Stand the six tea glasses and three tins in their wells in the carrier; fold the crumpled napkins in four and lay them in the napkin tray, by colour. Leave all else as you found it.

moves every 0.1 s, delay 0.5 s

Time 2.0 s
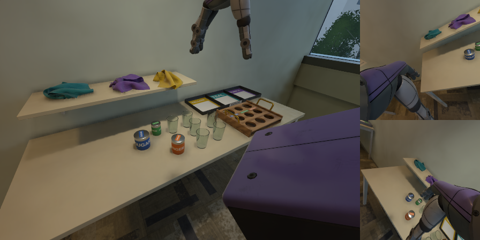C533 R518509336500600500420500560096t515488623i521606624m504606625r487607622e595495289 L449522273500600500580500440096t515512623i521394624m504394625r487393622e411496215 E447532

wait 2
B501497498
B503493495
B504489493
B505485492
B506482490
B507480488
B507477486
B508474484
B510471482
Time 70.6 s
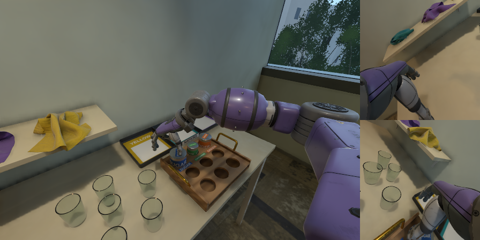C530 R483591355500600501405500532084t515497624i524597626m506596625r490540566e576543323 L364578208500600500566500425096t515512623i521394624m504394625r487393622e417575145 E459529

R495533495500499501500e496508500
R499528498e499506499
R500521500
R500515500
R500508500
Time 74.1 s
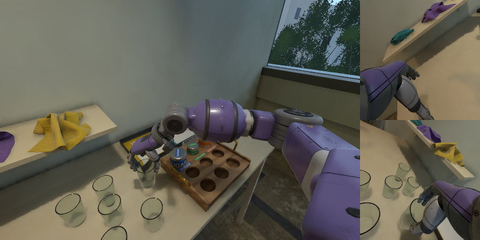C530 R469593340500600501402500517055t515511624i524581625m506581625r490542556e567548327 L364578208500600500566500425096t515512623i521394624m504394625r487393622e417575145 E459529

R542500521499497500500
R543501522500497500500
R543501521500497500500
R541500521500497500500
R540500523500498499500
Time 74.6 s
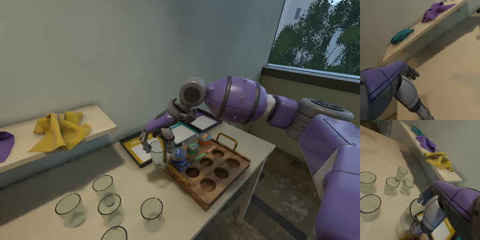C530 R483579346500600500401500511055t515511624i524581625m506581625r489543556e575541324 L364578208500600500566500425096t515512623i521394624m504394625r487393622e417575145 E459529

R541501525500498499500
R541501526500497500500
R540501527500497500500
R538502527500497499500
R538503528500497499500
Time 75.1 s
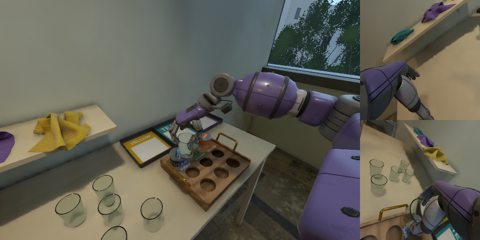C530 R506579358499600500400499505055t515511624i524581625m506581625r489543556e588536316 L364578208500600500566500425096t515512623i521394624m504394625r487393622e417575145 E459529

R537503528500497499500
R536505527500497499500
R529515522e489504509
R519526515501499499500e491505507
R509529508
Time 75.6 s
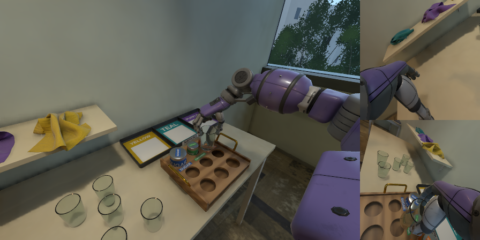C530 R528580373499600500400499500055t515511624i524581625m506581625r489543556e590535314 L364578208500600500566500425096t515512623i521394624m504394625r487393622e417575145 E459529

R502528501
R500522499
R500515499500500500500
R500507500
R500502500
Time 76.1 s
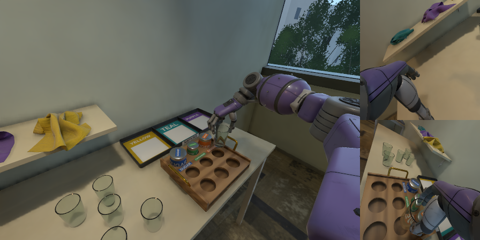C530 R543588384500600500400500496055t515511624i524581625m506581625r489543556e585538318 L364577208500600500566500425096t515512623i521394624m504394625r487393622e417574145 E459529

R500500500t499512499
hold
hold
R499502501
R498504502
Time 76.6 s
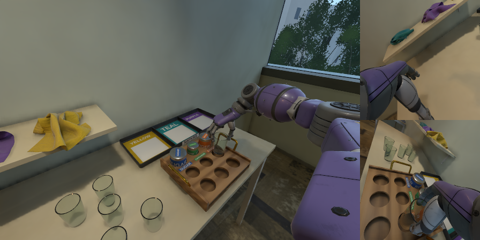C530 R543597384500600500400500496055t515511624i524581625m506581625r489543556e584540318 L364577208500600500566500425096t515512623i521394624m504394625r487393622e417575145 E459529

R498504502
R499504501
R500505500t502512499i500495500
R500505500
R500505500
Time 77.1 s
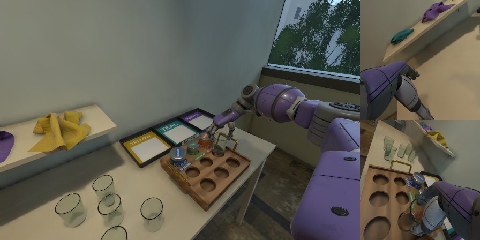C530 R543598385500600500400500496055t514511624i524581625m506582625r489543556e583541319 L364577208500600500566500425096t515512623i521394624m504394625r487393622e417574145 E459529

R500504500
R500504500
R500505500
R500505500
R500505500
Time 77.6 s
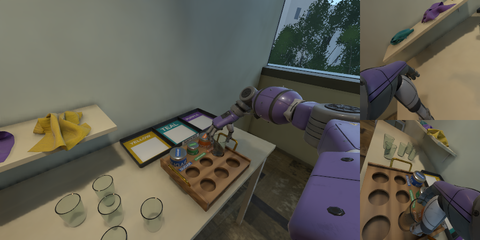C530 R543600385500600500400500496055t515511624i524582626m506581625r489543556e582542319 L364577208500600500566500425096t515512623i521394624m504394625r487393622e417575145 E459529

R500505500
R499505500
R499505500
R500504499
R500505499
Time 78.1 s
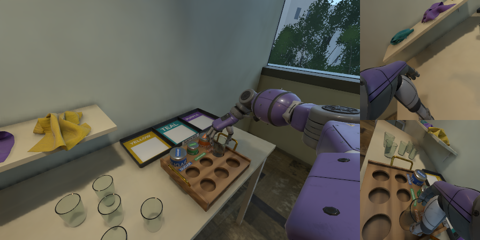C530 R543603385500600500400500496055t515511624i524582626m506581625r489543556e582543319 L364577208500600500566500425096t515512623i521394624m504394625r487393622e417575145 E459529

R501505500
R500505500
R500500500
R500499500
hold
